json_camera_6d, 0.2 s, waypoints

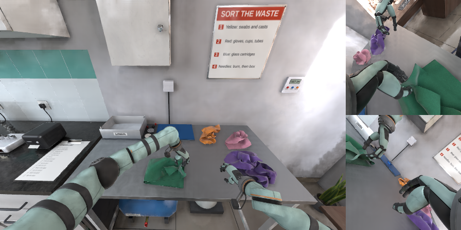R 246 286 550, -7 57 82, -16 -82 56, 26, tips 13 20 105, 18 59 105, 3 59 105. L 38 266 627, -25 85 48, -97 -20 -14, 20, tips 13 -24 104, 17 -57 105, 4 -57 105. Base. Head 2 27. Camera 599, 0 -87 -50
{"right": {"position": [0.246, 0.286, 0.550], "rotation": [-0.985, 0.087, -0.148, -0.156, -0.815, 0.558], "gripper": 0.026, "thumb": [0.013, 0.020, 0.105], "index": [0.018, 0.059, 0.105], "middle": [0.003, 0.059, 0.105]}, "left": {"position": [0.038, 0.266, 0.627], "rotation": [0.018, 0.494, -0.869, -0.969, -0.204, -0.136], "gripper": 0.020, "thumb": [0.013, -0.024, 0.104], "index": [0.017, -0.057, 0.105], "middle": [0.004, -0.057, 0.105]}, "base": [0.000, 0.000, 0.000], "head": [0.026, 0.473]}

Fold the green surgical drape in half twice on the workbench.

{"right": {"position": [0.245, 0.286, 0.550], "rotation": [-0.985, 0.089, -0.147, -0.157, -0.815, 0.558], "gripper": 0.026, "thumb": [0.013, 0.019, 0.104], "index": [0.018, 0.059, 0.105], "middle": [0.003, 0.059, 0.105]}, "left": {"position": [0.005, 0.250, 0.619], "rotation": [0.051, 0.491, -0.869, -0.974, -0.167, -0.152], "gripper": 0.021, "thumb": [0.013, -0.023, 0.104], "index": [0.017, -0.056, 0.105], "middle": [0.004, -0.057, 0.106]}, "base": [0.000, 0.000, 0.000], "head": [0.026, 0.473]}
